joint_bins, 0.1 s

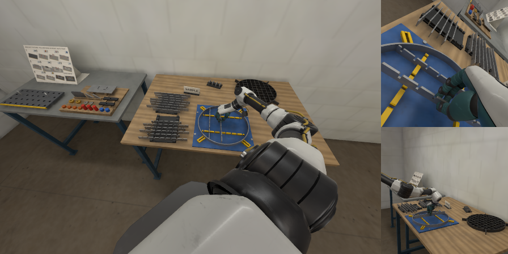R joints -2 64 72 103 -64 -73, 363 -554 54, 3 2 -100, 72 69 4, 0, tips 15 41 125, 25 54 125, 6 55 125, -10 42 56, -22 42 51. Torso joints 453. Base. Head -38 52. Camera 49 -54 698, 48 -38 -79, -62 -79 0

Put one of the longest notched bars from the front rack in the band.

130 126 126 126 127 127 0 128 128 128 128 128 128 128 128 128 128 128 128 128 128 128 128 128 128 128 128 128
